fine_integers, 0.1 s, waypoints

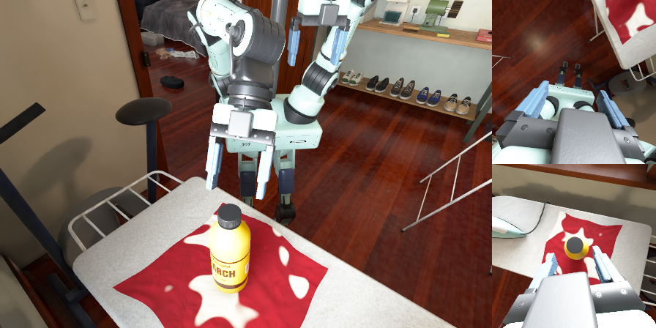R 596 -210 1113, 50 -19 -84, -35 -94 0, 70. L 297 1 1217, 0 0 -100, 0 -100 0, 94. Camera 900 -243 1400, -77 12 -62, 13 99 3
59611,-21005,111276,28720,-5234,8408,6992,29722,95,121734,31410,-21,53,9400

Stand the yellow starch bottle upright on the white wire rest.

60460,-21157,109941,28760,-5168,8356,7075,29766,59,121709,31415,8,9,9400
